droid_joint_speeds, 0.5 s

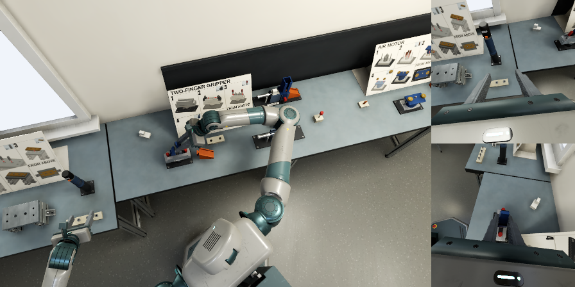R joints 83 58 -75 121 -87 59 -2, 578 -153 161, 27 59 -76, 91 -42 0, 24. L joints 87 82 -69 132 -97 66 28, 547 354 224, 61 -28 -74, -42 -91 0, 71. Torso joints 630. Base. Camera 39 57 1486, 30 -25 -92, -63 -78 0

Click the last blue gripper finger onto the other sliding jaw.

[-0.04, 0.01, -0.01, 0.01, -0.04, -0.03, 0.00, 1.00, 0.00, 0.00, 0.00, 0.00, 0.00, 0.00, 0.00, 0.45, 0.000, 0.000, 0.000, 0.000]
